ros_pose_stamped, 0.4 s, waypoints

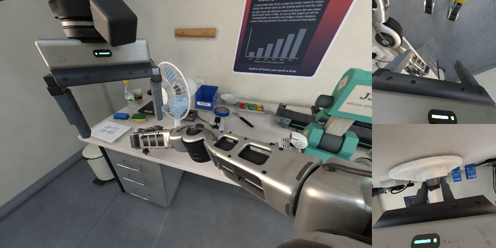R 662 -200 53, 51 -75 -42, 82 57 0, 31. L 340 -28 362, 0 0 -100, 0 100 0, 110. Camera 119 -40 484, 74 -37 -56, -44 -90 0
right_pose: {position: {x: 0.6620, y: -0.2003, z: 0.0533}, orientation: {x: 0.393, y: 0.746, z: -0.251, w: 0.476}}
right_gripper: {position: 0.0312}
left_pose: {position: {x: 0.3404, y: -0.0283, z: 0.3617}, orientation: {x: 0.000, y: -1.000, z: 0.000, w: 0.000}}
left_gripper: {position: 0.1100}

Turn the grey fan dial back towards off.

right_pose: {position: {x: 0.6623, y: -0.1991, z: 0.0542}, orientation: {x: 0.393, y: 0.745, z: -0.250, w: 0.477}}
right_gripper: {position: 0.0271}
left_pose: {position: {x: 0.3404, y: -0.0281, z: 0.3620}, orientation: {x: 0.000, y: -1.000, z: 0.000, w: 0.000}}
